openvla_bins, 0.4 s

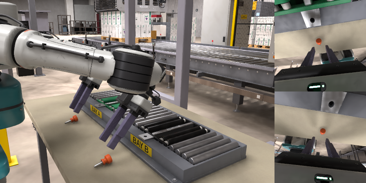R -90 151 766, -56 82 -12, 52 23 -82, 48. L -270 72 1081, -47 88 -5, 52 23 -82, 48. Base. Camera 413, 0 -96 -27

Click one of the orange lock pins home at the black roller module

128 138 127 127 128 131 95 127 132 129 128 128 128 96 128 128 128
